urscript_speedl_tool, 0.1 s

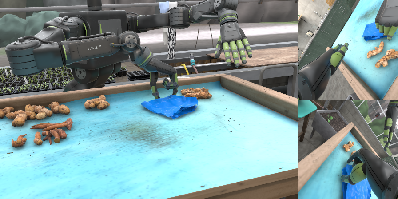R 48 263 850, 13 99 -11, 94 -8 34, 28, tips 15 15 125, 16 73 125, 6 43 74, -10 40 66, -22 39 60. L 264 172 881, 11 99 -2, 15 0 99, 29, tips 55 -104 75, 27 -143 97, 4 -153 102, -18 -145 98, -40 -123 85. Camera 1181, -1 31 95, 100 5 0

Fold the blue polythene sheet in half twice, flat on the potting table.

speedl(in_tool([0.002, -0.014, -0.001, 0.00, 0.00, 0.00]), a=5) # right
rq_move(198) # right
set_thumb([0.001, 0.010, -0.006]) # right
set_index([-0.010, -0.015, 0.008]) # right
set_middle([0.000, 0.000, 0.000]) # right
set_ring([0.000, 0.000, 0.000]) # right
set_little([0.000, 0.000, 0.000]) # right
speedl(in_tool([0.000, 0.000, 0.000, 0.00, 0.00, 0.00]), a=5) # left
rq_move(177) # left
set_thumb([0.000, 0.000, 0.000]) # left
set_index([0.000, 0.000, 0.000]) # left
set_middle([0.000, 0.000, 0.000]) # left
set_ring([0.000, 0.000, 0.000]) # left
set_little([0.000, 0.000, 0.000]) # left
